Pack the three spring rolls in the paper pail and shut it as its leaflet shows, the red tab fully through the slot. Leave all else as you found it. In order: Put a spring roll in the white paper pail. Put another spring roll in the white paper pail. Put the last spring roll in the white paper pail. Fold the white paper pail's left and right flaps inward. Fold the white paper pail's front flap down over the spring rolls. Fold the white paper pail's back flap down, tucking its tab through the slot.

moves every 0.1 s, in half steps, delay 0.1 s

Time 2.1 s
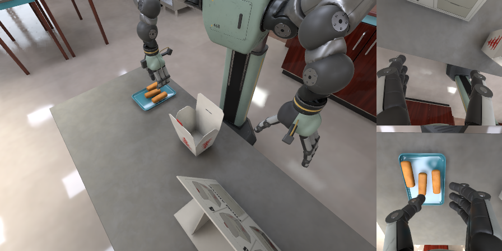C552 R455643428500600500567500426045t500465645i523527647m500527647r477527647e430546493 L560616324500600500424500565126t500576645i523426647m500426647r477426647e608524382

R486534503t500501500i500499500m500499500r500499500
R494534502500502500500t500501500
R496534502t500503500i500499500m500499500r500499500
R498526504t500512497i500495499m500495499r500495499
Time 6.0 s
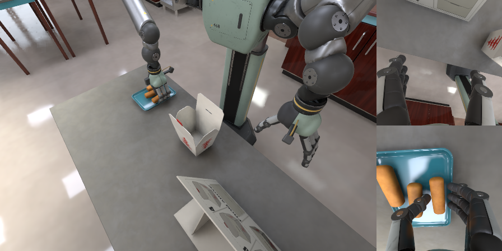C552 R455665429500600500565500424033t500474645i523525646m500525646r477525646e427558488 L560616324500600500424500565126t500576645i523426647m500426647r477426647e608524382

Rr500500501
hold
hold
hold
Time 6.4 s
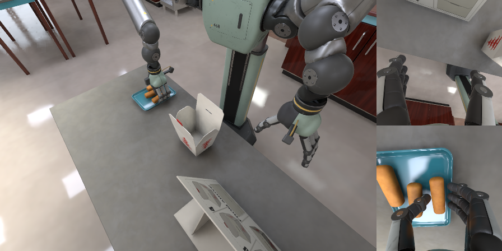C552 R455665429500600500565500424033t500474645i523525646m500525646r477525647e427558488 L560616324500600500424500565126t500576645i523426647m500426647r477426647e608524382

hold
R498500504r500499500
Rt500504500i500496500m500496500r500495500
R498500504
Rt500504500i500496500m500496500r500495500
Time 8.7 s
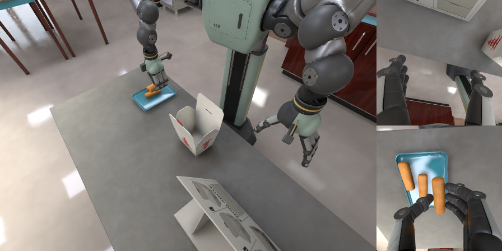C552 R455643428500600500565500424022t500479644i523520646m500520646r477519646e430545494 L560616324500600500424500565126t500576645i523426647m500426647r477426647e608524382

R504424494e527452506
R501426492e535444505
R501424492e533452506
R502430494e531458506
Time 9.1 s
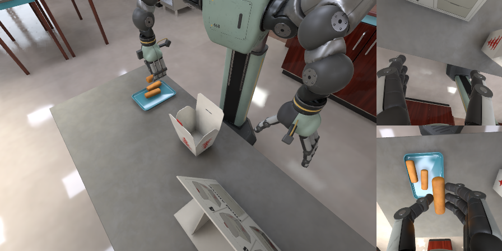C552 R456628426500600500565500424022t500479644i523520646m500520646r477519646e435536496 L560616324500600500424500565126t500576645i523426647m500426647r477426647e608524382

R500436498e535454507
R498450498e530464504
R502464498e520480498
R502482498
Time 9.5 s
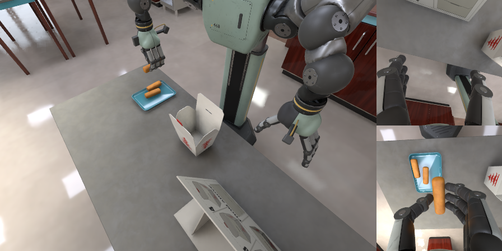C552 R456615424500600500565500424022t500479644i523520646m500520646r477519646e442527498 L560616324500600500424500565126t500576645i523426647m500426647r477426647e608524382

hold
hold
hold
hold
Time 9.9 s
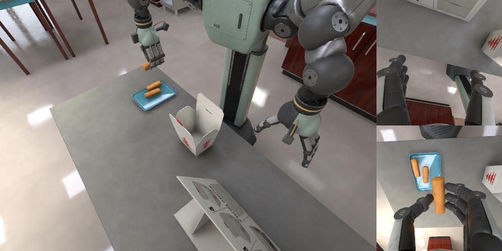C552 R456613424500600500565500424022t500479644i523520646m500520646r477519646e443526498 L560616324500600500424500565126t500576645i523426647m500426647r477426647e608524382

hold
B500503499
B502511495
B504523490
B506535485
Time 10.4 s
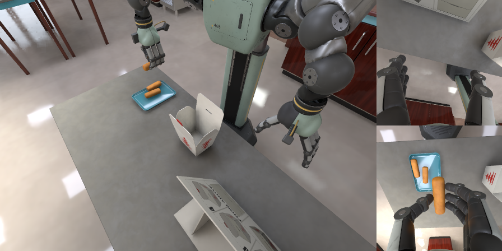C552 R457613423500600499564499423022t500479644i523520646m500520646r477519646e446526496 L560615321500600500425501566126t500576645i523426647m500426647r477426647e609524378

B507546481
B509553478
B510559476
B510561474
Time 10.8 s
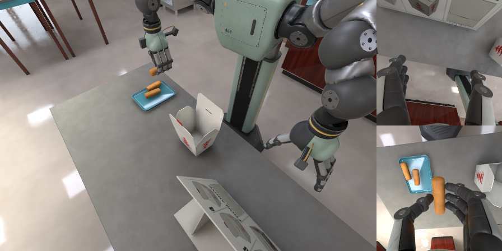C552 R468613411500600500559500419022t500479644i523520646m500520646r477519646e460526485 L563616303500600500430500571126t500576645i523426647m500426647r477426647e616524358

B510560474
B510558475
B509553477
B507544481
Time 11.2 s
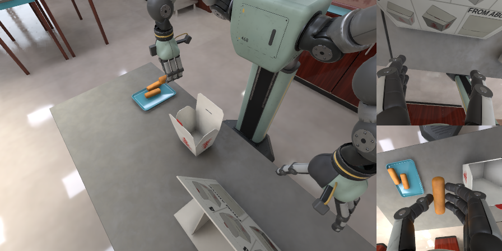C552 R478613398500600500553500415022t500479644i523520646m500520646r477519646e476526473 L565616283500600500435500576126t500576645i523426647m500426647r477426647e621524334

B506536485
B504524490
B502512495
hold
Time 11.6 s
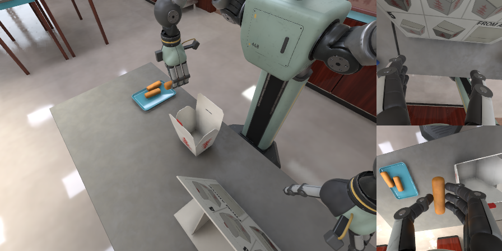C552 R482613392500600500550500413022t500479644i523520646m500520646r477519646e482526468 L565616274500600500438500578126t500576645i523426647m500426647r477426647e623524324

hold
hold
Ri500497500m500497500r500496499
hold
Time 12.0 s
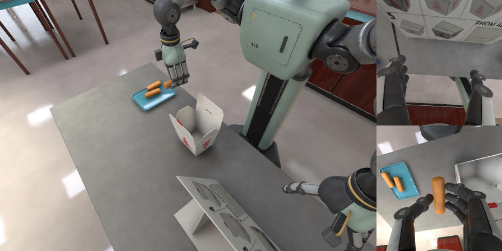C552 R481613393500600500550500413022t500479644i523520646m500519646r477519646e482526468 L565615275500600500438500578126t500576645i523426647m500426647r477426647e623524324

hold
hold
R500498506
hold
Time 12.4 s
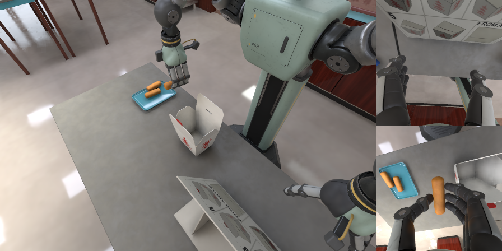C552 R482613392500600500550500413022t500479644i523519646m500519646r477518646e482526467 L565616275500600500438500578126t500576645i523426647m500426647r477426647e623524324

hold
R506500496500502498500
R511500485
R516498475500504496500
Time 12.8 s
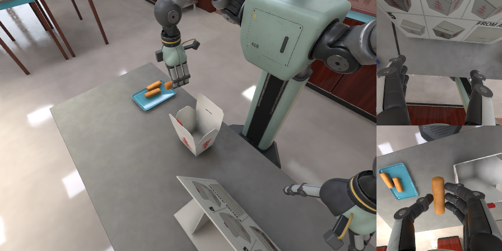C552 R482613392501600500549500413022t500479644i523519646m500519646r477518646e482526467 L565616275500600500438500578126t500576645i523426647m500426647r477426647e623524324

R521496466499508492500
R527498458499510490500
R530500452499510492500
R534498451499510492500
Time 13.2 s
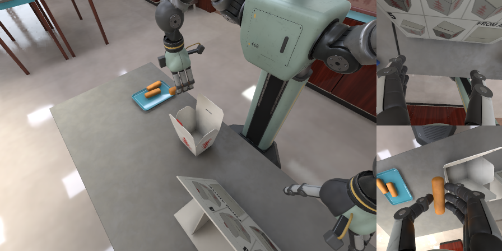C552 R487613383506600500544497410021t500479644i523519646m500519646r477518646e483528460 L565616275500600500438500578126t500576645i523426647m500426647r477426647e623524324

R539498453497510490500i500497499m500497499r500496499e509508457
R537498455497510490500
R533500457499510490500
R529506460499510490500
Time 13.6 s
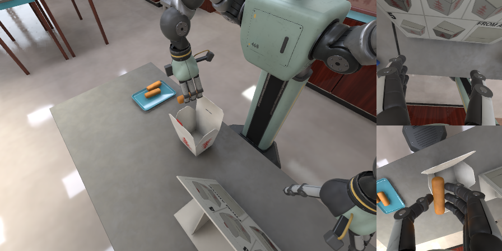C552 R496613371514599499536494407021t500479644i523519646m500518646r477518646e485530448 L565616275500600500438500578126t500576645i523426647m500426647r477426647e623524324

R527514464497510490500
R522522470497508490500
R514532479497508492500
R507542487497506492500
